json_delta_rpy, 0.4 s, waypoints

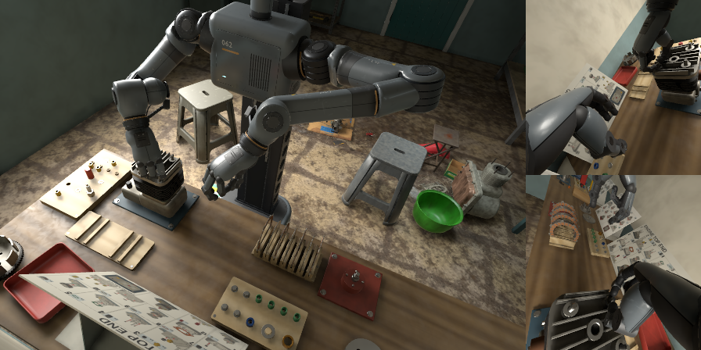R 507 -74 179, 0 0 -100, 64 77 0, 3, tips 18 32 108, 25 58 109, 6 44 69, -13 41 61. L 505 144 243, 0 0 -100, -83 56 0, 47, tips 17 -15 124, 26 -78 125, 6 -78 125, -13 -40 66. Base. Camera 946 400 832, -65 -24 -72, -43 90 9

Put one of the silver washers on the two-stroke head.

{"right": {"position": {"x": 0.4, "y": 0.6, "z": -0.5}, "rotation": {"roll": 0.0, "pitch": 0.1, "yaw": 0.0}, "grip": 0.06, "thumb": {"thumb_x": -0.3, "thumb_y": -2.3, "thumb_z": 0.0}, "index": {"index_x": 0.0, "index_y": 1.0, "index_z": 0.0}, "middle": {"middle_x": 0.0, "middle_y": 0.1, "middle_z": -0.2}, "ring": {"ring_x": -0.1, "ring_y": 0.0, "ring_z": -0.1}}, "left": {"position": {"x": 0.3, "y": 0.6, "z": -0.3}, "thumb": {"thumb_x": -0.1, "thumb_y": -0.1, "thumb_z": 0.0}, "index": {"index_x": -0.1, "index_y": -0.7, "index_z": 0.1}, "middle": {"middle_x": 0.0, "middle_y": -0.3, "middle_z": 0.0}, "ring": {"ring_x": -0.3, "ring_y": 0.1, "ring_z": -0.7}}}
